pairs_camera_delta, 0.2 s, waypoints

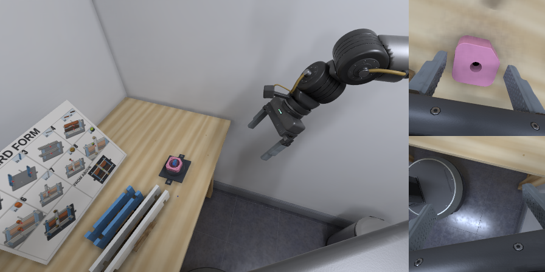R 159 10 559, -50 62 61, -14 -75 65, 110. L -705 780 168, 0 66 75, -23 73 -64, 74. Base. Head -14 49. Camera 682, 0 -66 -75

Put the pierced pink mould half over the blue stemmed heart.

R: position x=+0 y=+0 z=+0 | L: position x=+0 y=+10 z=+10 rotation rx=-0.1 ry=-0.2 rz=-0.2 | base forward=+0 left=+0 turn_left=+0.0 | head pan=+0.1 tilt=+0.0
